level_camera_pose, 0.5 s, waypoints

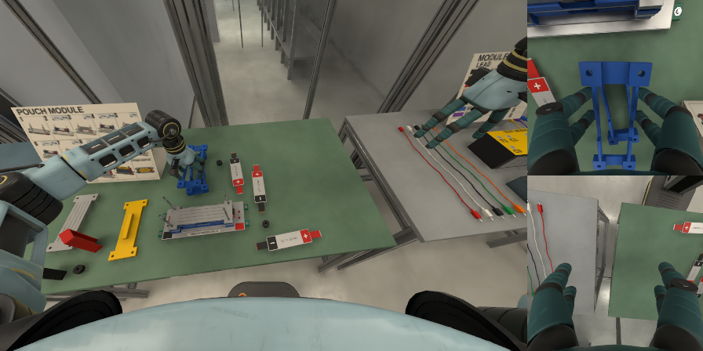R 440 280 322, 0 100 0, -97 0 -25, 112, tips 19 -66 131, 19 66 131, -19 66 131, -19 -66 131. L -272 531 389, 0 100 1, -100 0 -6, 54, tips 19 35 131, 19 -35 131, -19 -35 131, -19 35 131. Base. Head 0 54. Camera 620, 0 81 58, 100 0 0
R610570330500600500403500475112t500500500i500500500m500500500r500500500 L432633347500600501400500494054t500500500i500500500m500500500r500500500 B500500500 E500500

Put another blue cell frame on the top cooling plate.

L434614332500600500415500552039t500487498i500521496m500521496r500480496
